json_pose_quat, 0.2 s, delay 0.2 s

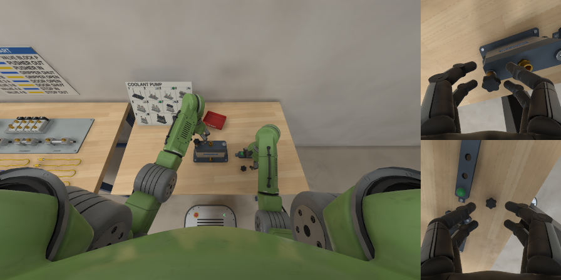R 381 -221 144, 0 0 -100, -94 -35 0, 48, tips 18 -32 146, 18 32 147, -18 32 147, -18 -32 147. L 490 68 194, -1 1 -100, -34 -94 0, 48, tips 18 32 146, 18 -32 146, -18 -32 146, -18 32 146. Base. Head 0 60. Camera 99 -1 849, 50 0 -87, 0 -100 0
{"right": {"position": [0.381, -0.221, 0.144], "rotation": [0.001, -0.820, 0.572, -0.002], "gripper": 0.048, "thumb": [0.018, -0.032, 0.146], "index": [0.018, 0.032, 0.147], "middle": [-0.018, 0.032, 0.147], "ring": [-0.018, -0.032, 0.147]}, "left": {"position": [0.490, 0.068, 0.194], "rotation": [0.002, -0.985, 0.171, 0.004], "gripper": 0.048, "thumb": [0.018, 0.032, 0.146], "index": [0.018, -0.032, 0.146], "middle": [-0.018, -0.032, 0.146], "ring": [-0.018, 0.032, 0.146]}, "base": [0.000, 0.000, 0.000], "head": [-0.001, 1.046]}

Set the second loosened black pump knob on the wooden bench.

{"right": {"thumb": [0.018, -0.032, 0.147]}, "left": {"position": [0.489, 0.065, 0.194], "rotation": [0.003, -0.967, 0.255, 0.005], "gripper": 0.046, "thumb": [0.018, 0.030, 0.146], "index": [0.018, -0.030, 0.146], "middle": [-0.018, -0.030, 0.146], "ring": [-0.018, 0.030, 0.146]}, "head": [0.000, 1.044]}
